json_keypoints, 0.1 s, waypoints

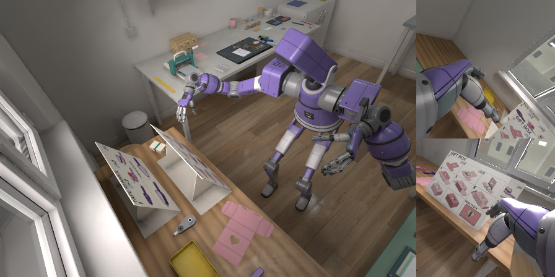R 436 -524 138, 20 28 -94, 95 15 25, 96, tips 15 -12 123, 21 106 124, 4 106 125, -13 107 122. L 493 194 410, 62 -72 -31, -74 -67 9, 96, tips 15 12 123, 21 -106 124, 4 -106 125, -13 -107 122. Base. Camera 1046 283 1001, -46 -51 -73, -67 74 -9
{"right": {"points": [411.5, -558.1, 250.4, 380.7, -533.2, 123.1, 491.4, -515.4, 152.6], "thumb": [15.0, -12.0, 123.1], "index": [21.1, 105.7, 124.2], "middle": [4.0, 106.3, 125.3], "ring": [-12.5, 106.8, 121.6]}, "left": {"points": [419.3, 280.8, 447.7, 450.4, 155.2, 415.5, 536.2, 232.6, 405.5], "thumb": [15.0, 12.0, 123.1], "index": [21.1, -105.6, 124.2], "middle": [4.0, -106.2, 125.3], "ring": [-12.6, -106.9, 121.5]}, "base": [0.0, 0.0, 0.000]}

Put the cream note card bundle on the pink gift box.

{"right": {"points": [412.0, -559.0, 250.3, 380.9, -533.3, 123.3, 491.9, -516.3, 152.4], "thumb": [14.9, -11.9, 123.1], "index": [21.1, 105.6, 124.3], "middle": [3.9, 106.2, 125.3], "ring": [-12.6, 106.7, 121.6]}, "left": {"points": [419.4, 280.3, 447.8, 450.4, 154.8, 415.5, 536.3, 232.2, 405.6]}, "base": [12.5, -14.6, 0.000]}
